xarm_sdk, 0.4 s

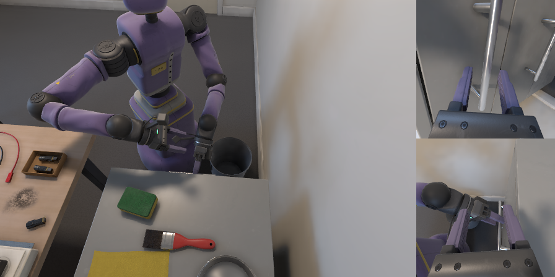R 429 -151 223, 51 69 -51, 80 -59 0, 46. L 464 -133 48, 45 -69 -57, -40 41 -82, 35. Camera 749 -319 799, -41 35 -84, 64 76 0
right.set_servo_cartesian([429.2, -150.6, 223.1, 179.5, -59.3, 53.9])
right.set_gripper_position(573)
left.set_servo_cartesian([463.8, -133.2, 47.7, -124.8, -5.1, -143.3])
left.set_gripper_position(431)

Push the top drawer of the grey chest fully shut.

right.set_servo_cartesian([429.0, -150.2, 223.1, 179.5, -59.3, 53.9])
left.set_servo_cartesian([434.2, -88.3, 84.7, -125.0, -5.1, -143.2])
left.set_gripper_position(850)
